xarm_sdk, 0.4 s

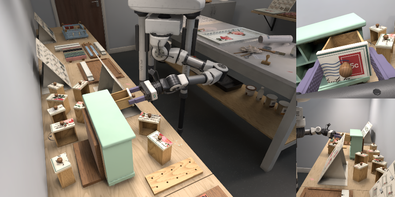R 665 -67 208, 53 -83 -16, -84 -54 0, 74. Base. Camera 1406 208 718, -81 -20 -55, -24 97 0
arm.set_servo_cartesian([664.9, -67.0, 207.8, 179.9, -80.8, -57.2])
arm.set_gripper_position(574)
base.move(0.0, 0.0, 0.0)

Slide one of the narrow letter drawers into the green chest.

arm.set_servo_cartesian([664.1, -74.9, 198.2, 180.7, -86.3, -53.8])
arm.set_gripper_position(497)
